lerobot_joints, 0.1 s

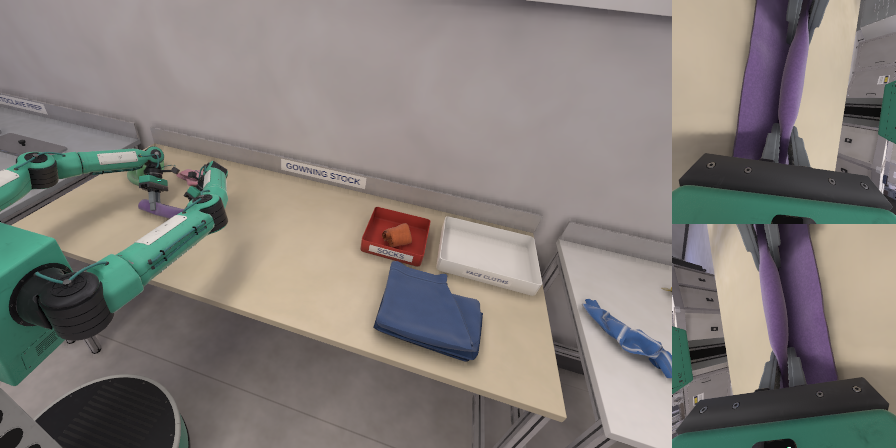R joints 87 10 -104 43 -41 99 -49, 665 -40 26, -60 38 -71, 76 -2 -65, 11. L joints 88 13 -106 42 -41 103 -56, 669 100 26, -62 -34 -71, -76 3 65, 12. Torso joints 530. Base. Camera -236 -860 901, 76 18 -62, 29 -96 7
{"right_j1.pos": 87.4, "right_j2.pos": 9.6, "right_j3.pos": -103.7, "right_j4.pos": 42.7, "right_j5.pos": -41.1, "right_j6.pos": 98.6, "right_j7.pos": -49.2, "right_grip.pos": 10, "left_j1.pos": 88.4, "left_j2.pos": 13.2, "left_j3.pos": -106.4, "left_j4.pos": 42.1, "left_j5.pos": -41.5, "left_j6.pos": 103.0, "left_j7.pos": -56.3, "left_grip.pos": 11, "t1.pos": 530.4, "forward.pos": 0.0, "left.pos": 0.0, "turn_left.pos": 0.0}

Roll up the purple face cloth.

{"right_j1.pos": 85.4, "right_j2.pos": 8.0, "right_j3.pos": -103.1, "right_j4.pos": 39.0, "right_j5.pos": -38.1, "right_j6.pos": 104.6, "right_j7.pos": -47.2, "right_grip.pos": 8, "left_j1.pos": 86.4, "left_j2.pos": 11.6, "left_j3.pos": -106.1, "left_j4.pos": 38.5, "left_j5.pos": -38.9, "left_j6.pos": 109.2, "left_j7.pos": -54.4, "left_grip.pos": 8, "t1.pos": 530.3, "forward.pos": 0.0, "left.pos": 0.1, "turn_left.pos": 0.0}
